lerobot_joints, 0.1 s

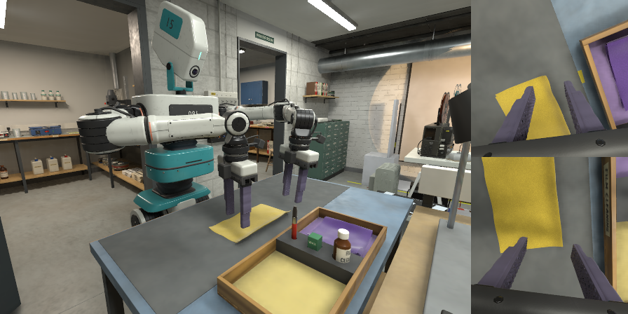R joints 86 29 -85 90 -90 91 -14, 488 -111 76, -3 5 -100, 96 -26 -5, 70. L joints 94 22 -98 73 100 -90 -54, 521 125 77, -11 2 -99, 96 -25 -11, 47. Torso joints 372. Base. Camera 892 -532 364, -68 70 -20, 72 70 -1
{"right_j1.pos": 86.0, "right_j2.pos": 29.2, "right_j3.pos": -84.8, "right_j4.pos": 89.6, "right_j5.pos": -90.3, "right_j6.pos": 91.5, "right_j7.pos": -14.4, "right_grip.pos": 55, "left_j1.pos": 94.4, "left_j2.pos": 22.2, "left_j3.pos": -97.6, "left_j4.pos": 73.4, "left_j5.pos": 99.9, "left_j6.pos": -90.2, "left_j7.pos": -54.1, "left_grip.pos": 37, "t1.pos": 371.7, "forward.pos": 0.0, "left.pos": 0.0, "turn_left.pos": 0.0}

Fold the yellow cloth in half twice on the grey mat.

{"right_j1.pos": 85.3, "right_j2.pos": 31.1, "right_j3.pos": -84.7, "right_j4.pos": 96.2, "right_j5.pos": -93.0, "right_j6.pos": 88.8, "right_j7.pos": -1.4, "right_grip.pos": 55, "left_j1.pos": 94.1, "left_j2.pos": 22.1, "left_j3.pos": -97.1, "left_j4.pos": 74.9, "left_j5.pos": 98.7, "left_j6.pos": -89.8, "left_j7.pos": -60.4, "left_grip.pos": 37, "t1.pos": 371.6, "forward.pos": -0.1, "left.pos": 0.0, "turn_left.pos": 0.0}
